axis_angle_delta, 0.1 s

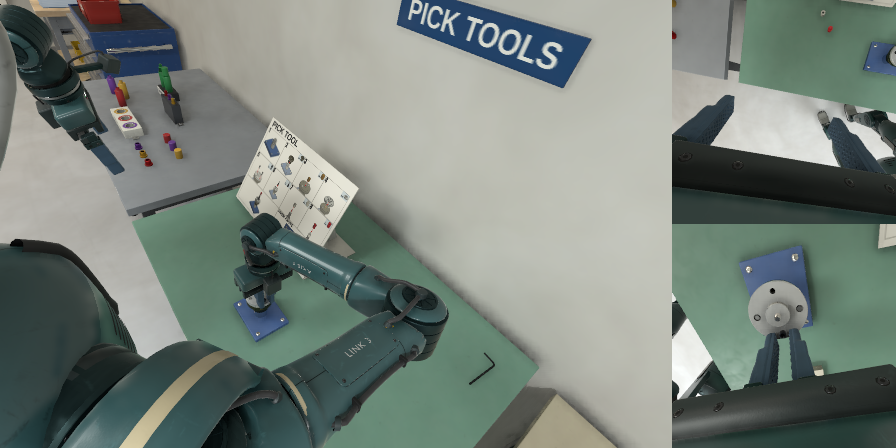R 395 -82 103, 0 0 -100, 86 -51 0, 14. L 404 254 379, 30 2 -95, -54 -82 -19, 110. Base. Camera 29 -320 747, 71 20 -68, 37 -92 11

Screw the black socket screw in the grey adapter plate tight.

right position: 0.3 -0.1 0.0; rotation: 0.01 0.00 1.00 28.5
base: 0.0 0.0 0.0
